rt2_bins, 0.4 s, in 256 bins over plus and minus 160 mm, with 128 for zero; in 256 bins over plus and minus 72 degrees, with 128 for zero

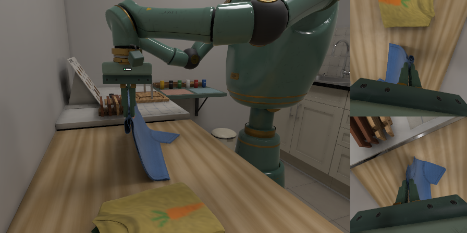R 531 -153 197, 1 0 -100, -100 9 -1, 6. L 567 228 198, 1 0 -100, 100 -9 1, 4. Base. Camera 600 772 347, -26 -92 -29, -96 27 2

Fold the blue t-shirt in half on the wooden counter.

0 128 128 158 128 128 128 238 128 128 158 128 128 128 255 128 128 128
